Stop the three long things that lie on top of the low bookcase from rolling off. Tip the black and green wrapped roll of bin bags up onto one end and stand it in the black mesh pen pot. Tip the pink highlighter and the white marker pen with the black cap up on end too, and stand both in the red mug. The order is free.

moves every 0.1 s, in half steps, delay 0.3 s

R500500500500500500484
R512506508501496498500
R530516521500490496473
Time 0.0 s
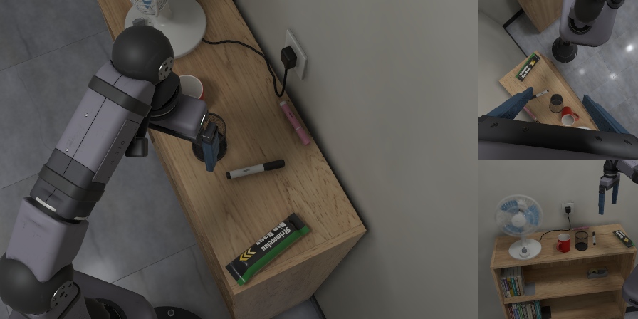C567 R469701339500600500406500533128e433665282

R551530533499484493500
R570542540500480491484
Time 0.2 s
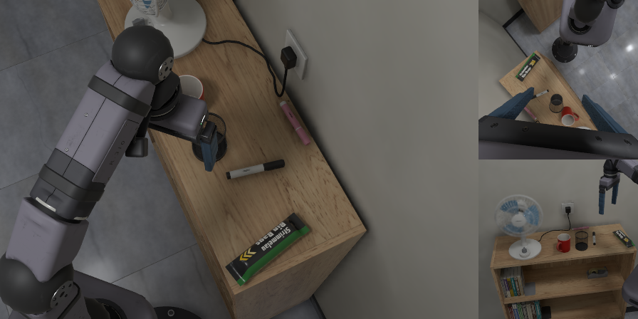C567 R469701340500600500406500533112e433665282

R577552543502478490500
R577558543503478488485
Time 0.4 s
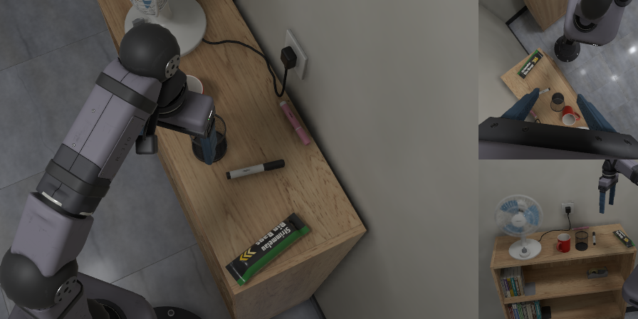C567 R473703342502600500404502528097e434665284

R572562545502478487500
R568564548502476487484
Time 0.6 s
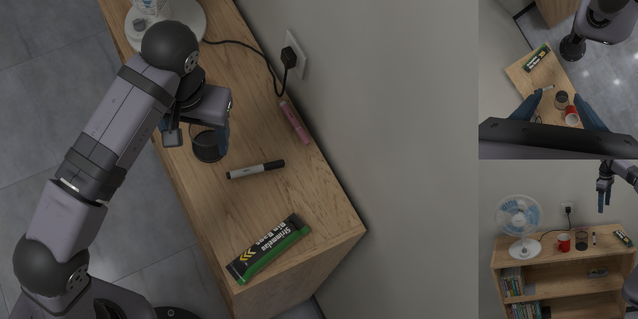C567 R481708347505600500402505521081e437666287

R565566549502476487500
R564568548502476487484
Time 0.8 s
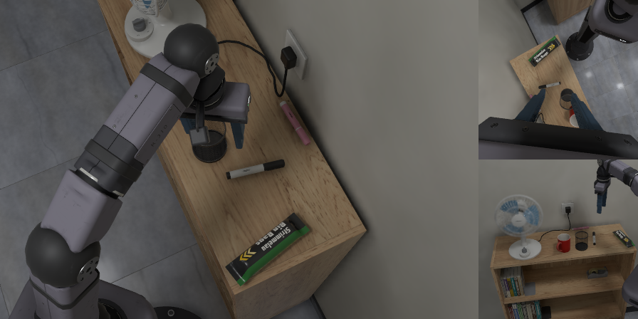C567 R489715352509600502401509512066e440668291

R563568545502476487500
R563570545502478487500
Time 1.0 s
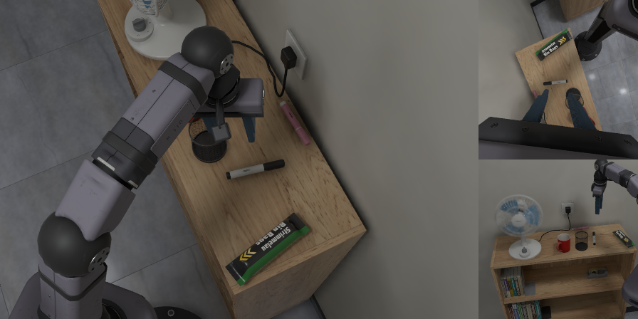C567 R496722357513599503401513503050e443669294

R562572543503478488500
R560574542503476488500
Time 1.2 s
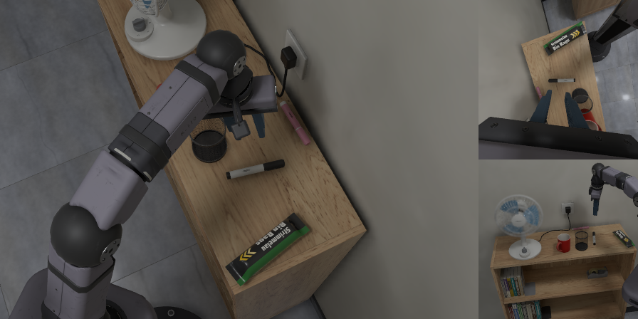C567 R503730362517599504402517494034e446671298

R560576537502476487500
R558576536502476487500
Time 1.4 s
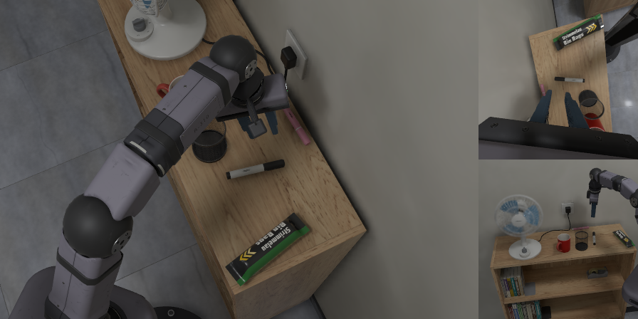C567 R510737367520598506403521486034e449674301

R555572533503476488500
R550564530503478488500
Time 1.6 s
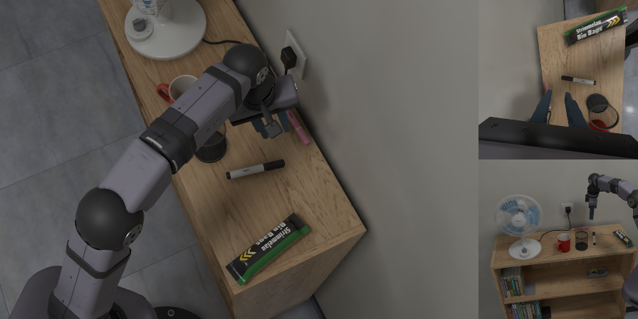C567 R516745371523597509406525478034e452676304

R537554524502480490500
R525542518502482490500
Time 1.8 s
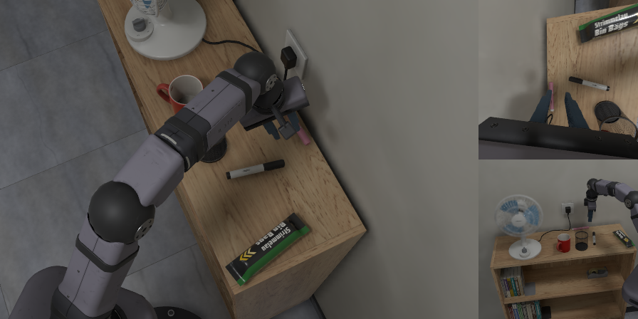C567 R522754375526596511409529469034e455679307

R513526510501488494500
R505510504
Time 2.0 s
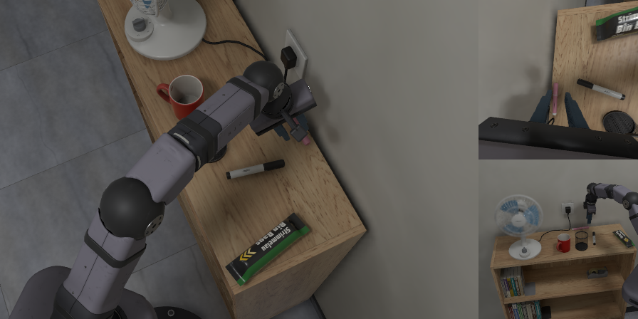C567 R528761378529595514413532462034e458682309

R502502501501500498500
hold
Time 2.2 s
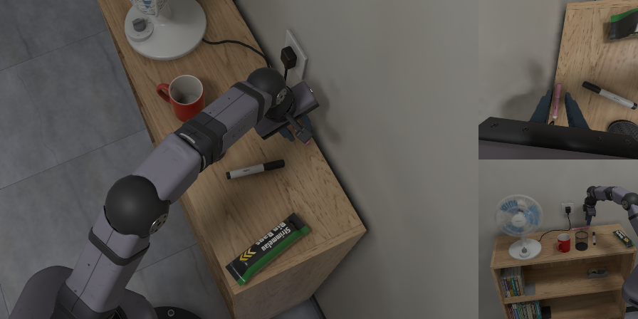C567 R530765380531594516417535457034e459684311

hold
R500502500500500500496
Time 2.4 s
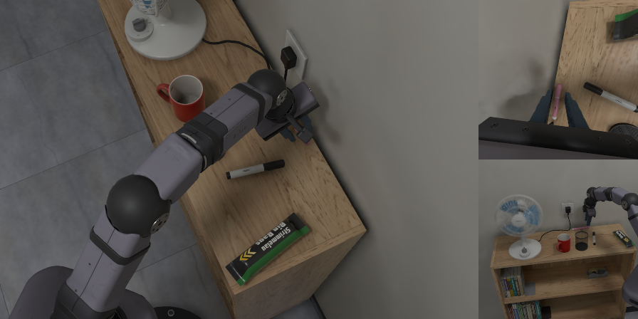C567 R530765380531594516417535456034e460684311

R505522503
R511542505
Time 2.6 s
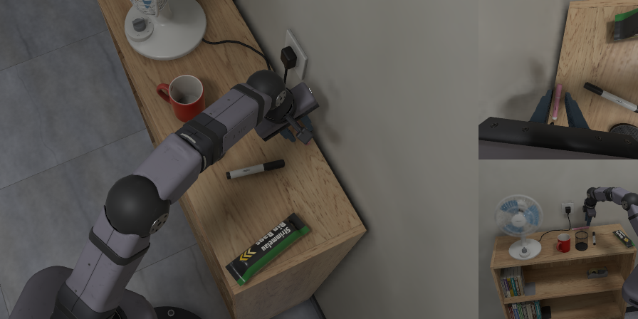C567 R530766380532593517417536456034e459684311

R514550507
R514544507
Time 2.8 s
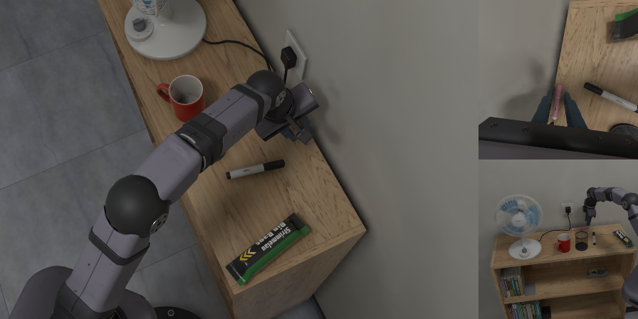C567 R530766380532593517417536456030e459684311

R511534505
R507522503
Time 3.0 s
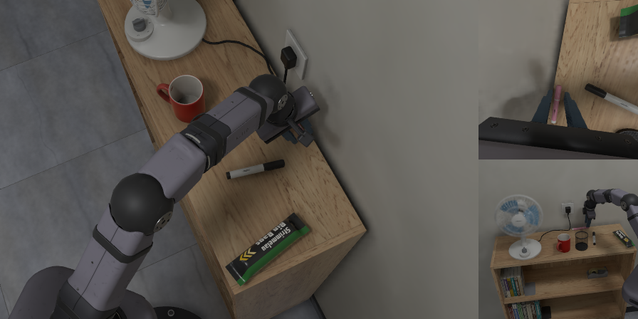C567 R532771381532593516417536456030e461686312

R503514504
R503508504
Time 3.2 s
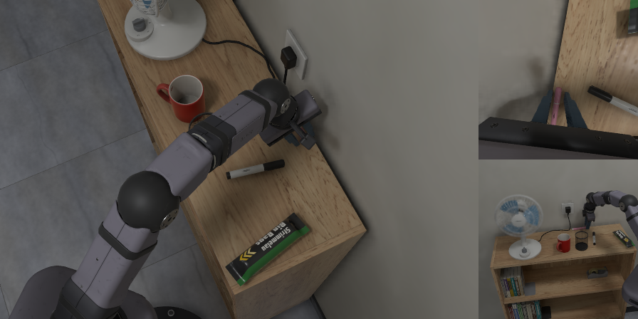C567 R533776381531593516417535456030e462688314

R503508504500500500470
hold
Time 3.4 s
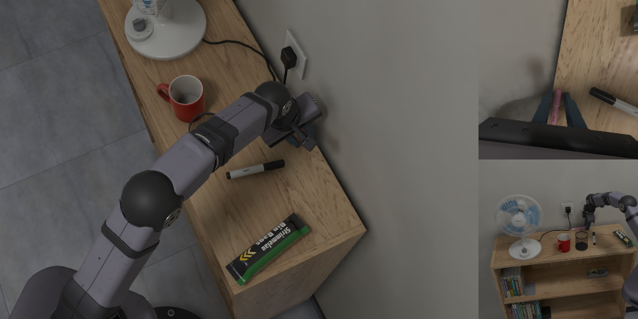C567 R534778381532593516417536456030e463689315

hold
hold
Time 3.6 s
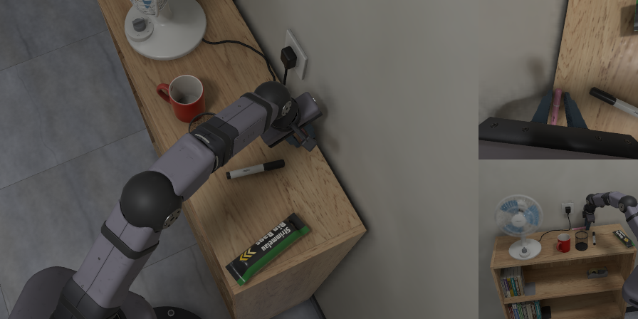C567 R534778381532593517417536456028e464690315

R498494499
R500474500
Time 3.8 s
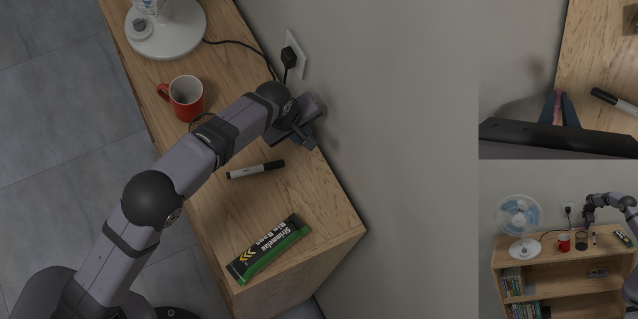C567 R534778382532593517417536456016e464690315

R500450504499498497500
R496438503494494490500
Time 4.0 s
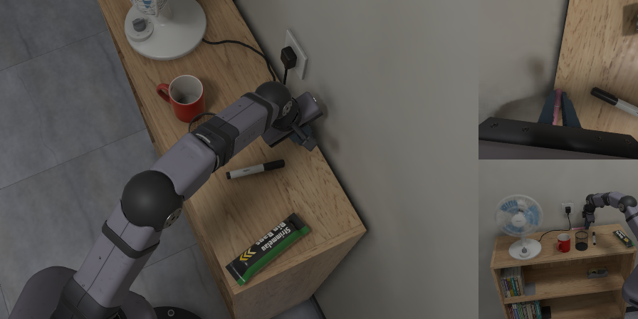C567 R534778382532593517417536457016e464690315

R490432502489490481500
R484434501485488475500
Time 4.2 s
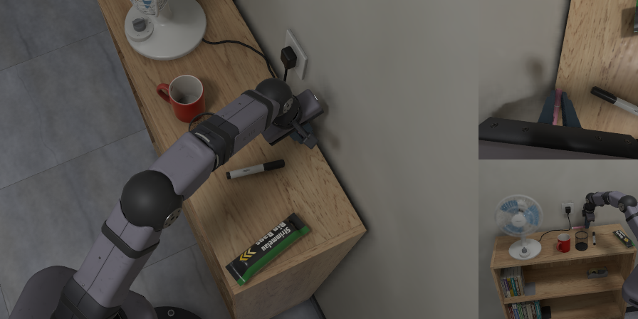C567 R534775382532593516417536456016e463689315

R481444502484486477500
R483458503486488482500
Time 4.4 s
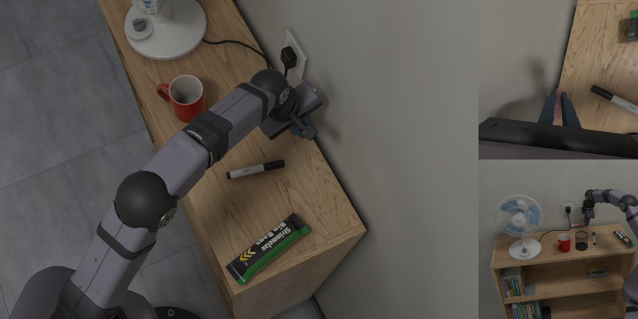C567 R534768382536592515421538453015e462688314

R489474504493494488500
R494490504
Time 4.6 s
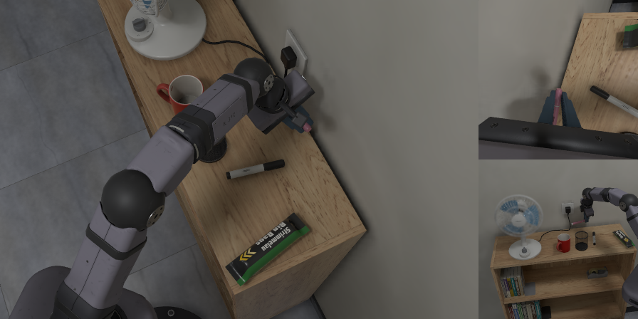C567 R532760383544589512427543447015e457684313

hold
hold
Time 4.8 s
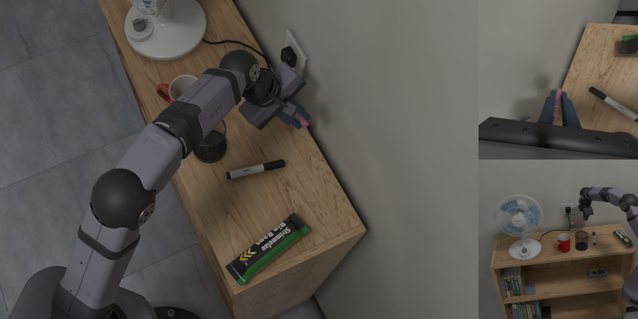C567 R530756383549587510432545442015e454683313

hold
R496488500495496496500
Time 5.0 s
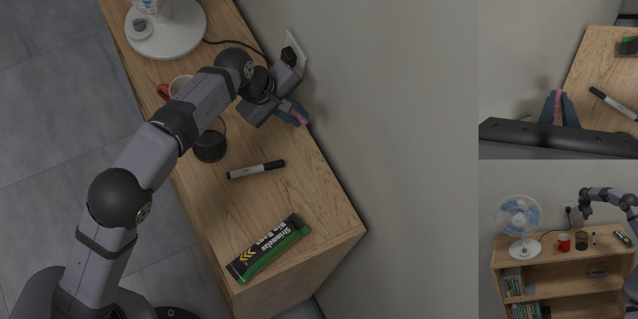C567 R529756383550586510433545442015e453682313

R487474500490492489500
R473460505487488481500
R464454511485486475500
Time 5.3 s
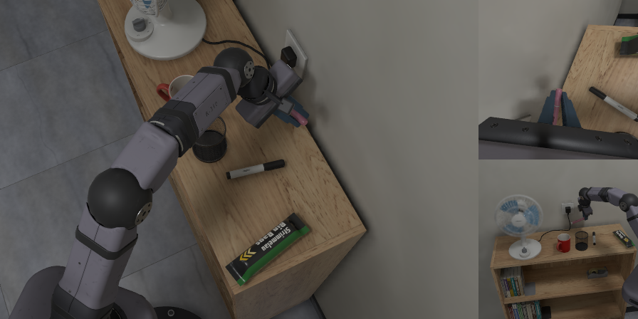C567 R529755383551586509434545440015e453682313

R457452515482484472500
R455456516482484472500
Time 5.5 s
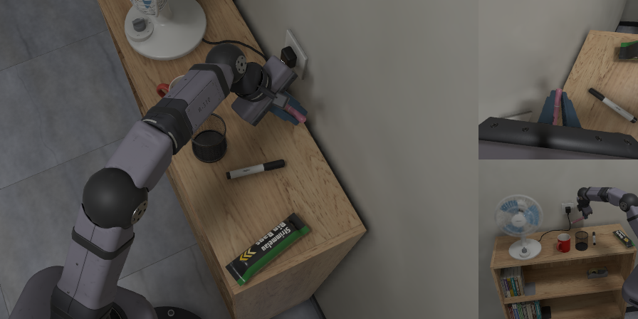C567 R527752383554584508438546437015e451681313

R451460514482484474500
R447462513482484474500
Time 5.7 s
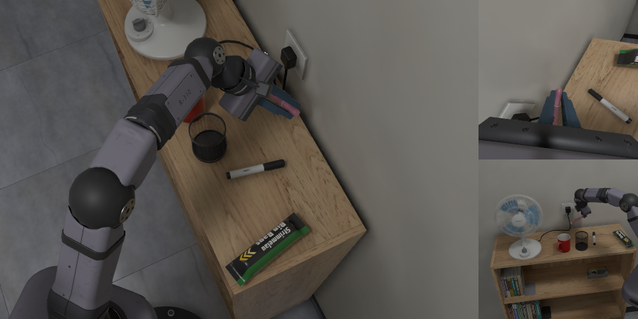C567 R523747385562578507447548431015e447679312

R446466516482484472500
R444470520482484472500
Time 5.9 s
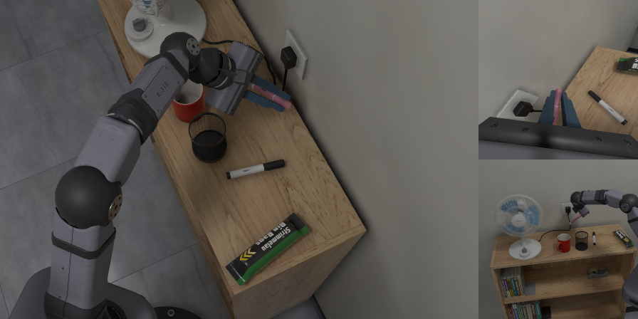C567 R518742386570571506456549424015e443678312

R443472522482484474500
R443474522482484474500
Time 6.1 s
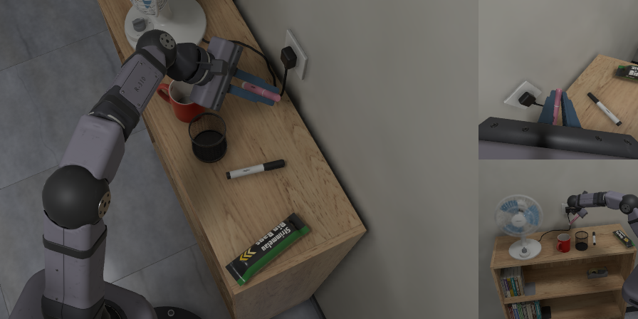C567 R512738388576564506466547419015e439677312

R442474519484484473500
R440474520484484473500
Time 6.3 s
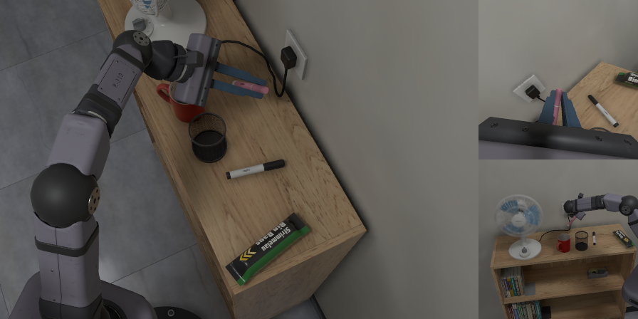C567 R506735390582556507476545414015e435676312

R440476520482484472500
R441480521482484474500
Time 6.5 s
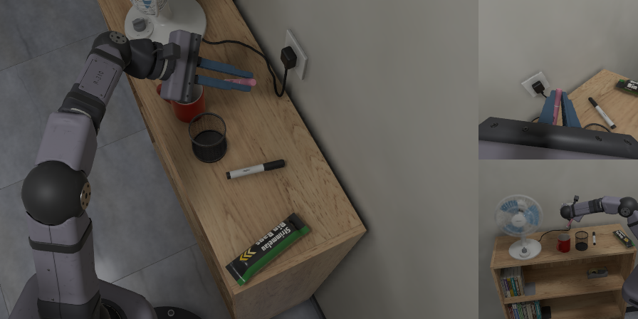C567 R500732392587548508486541410015e432677313

R440480523482484474500
R439482522482484472500
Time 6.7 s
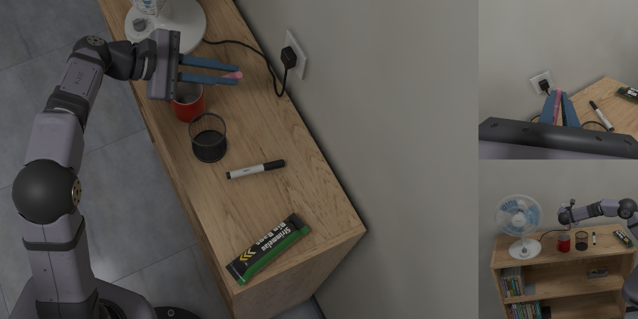C567 R493729395591539511496536407015e428677314

R438484524482484472500
R438490524482484472500
